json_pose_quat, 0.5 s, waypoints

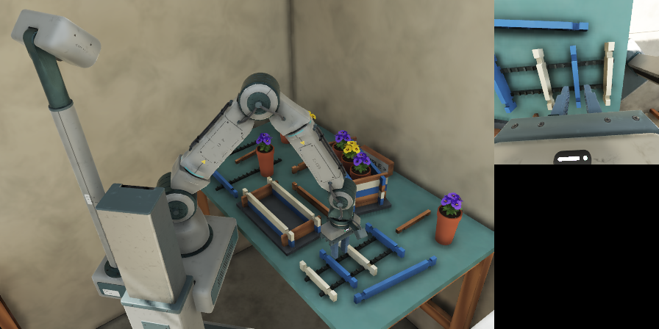R 135 -451 884, 0 1 -100, -72 69 0, 26. Base. Camera -830 -495 1913, 77 24 -59, 24 -97 -9
{"arm": {"position": [0.135, -0.451, 0.884], "rotation": [0.000, -0.392, 0.920, 0.003], "gripper": 0.026}, "base": [0.000, 0.000, 0.000]}

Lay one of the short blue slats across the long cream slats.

{"arm": {"position": [0.134, -0.451, 0.815], "rotation": [0.000, -0.392, 0.920, 0.002]}}
